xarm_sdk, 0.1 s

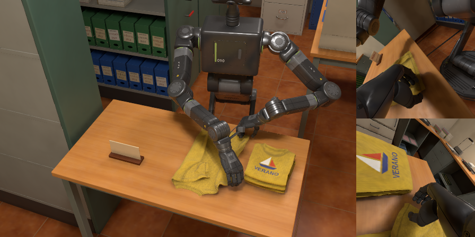R 618 92 28, -3 -2 -100, 76 65 -3, 31, tips 15 24 125, 21 70 125, 4 70 125, -13 70 122, -28 72 110. L 332 127 27, -1 -3 -100, 18 98 -3, 31, tips 15 -24 124, 21 -70 125, 4 -70 125, -12 -71 122, -28 -73 109. Base. Camera 1717 157 1260, -75 -20 -64, -22 98 -5
right.set_servo_cartesian([618.4, 92.2, 27.7, -178.1, -0.1, 130.9])
right.set_gripper_position(275)
right.move_thumb(15.0, 23.9, 124.5)
right.move_index(20.6, 69.7, 125.0)
right.move_middle(3.8, 70.1, 125.2)
right.move_ring(-12.7, 70.3, 121.7)
right.move_little(-27.9, 72.5, 109.5)
left.set_servo_cartesian([332.3, 127.3, 27.0, -178.2, -0.4, 169.9])
left.set_gripper_position(275)
left.move_thumb(14.9, -23.6, 124.4)
left.move_index(20.7, -69.8, 125.1)
left.move_middle(3.8, -69.6, 125.5)
left.move_ring(-12.2, -70.8, 121.6)
left.move_little(-27.6, -72.6, 109.4)
base.move(0.0, 0.0, 0.0)

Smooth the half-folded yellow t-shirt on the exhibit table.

right.set_servo_cartesian([618.4, 92.1, 24.3, -178.1, -0.1, 130.9])
right.move_thumb(15.1, 23.8, 124.5)
right.move_index(20.5, 69.8, 125.0)
right.move_middle(3.8, 70.2, 125.2)
right.move_ring(-12.6, 70.3, 121.7)
right.move_little(-27.9, 72.7, 109.5)
left.set_servo_cartesian([333.1, 126.2, 23.9, -178.3, -0.4, 169.9])
left.move_thumb(15.0, -23.5, 124.4)
left.move_index(20.7, -69.9, 125.1)
left.move_middle(3.9, -69.7, 125.5)
left.move_ring(-12.1, -70.8, 121.6)
left.move_little(-27.5, -72.9, 109.4)
